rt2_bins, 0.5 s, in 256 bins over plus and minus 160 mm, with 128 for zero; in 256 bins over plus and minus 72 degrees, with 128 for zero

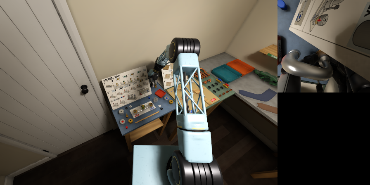R 864 102 42, 4 27 -96, 62 75 24, 30, tips 0 -27 175, 30 8 177, 0 26 178, -30 8 177. Base. Camera 17 204 906, 64 1 -77, 1 -100 0

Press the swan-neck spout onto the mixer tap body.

0 126 127 127 128 128 128 236 128 134 126 128 123 127 128 124 127 128 123 127 128 128 128
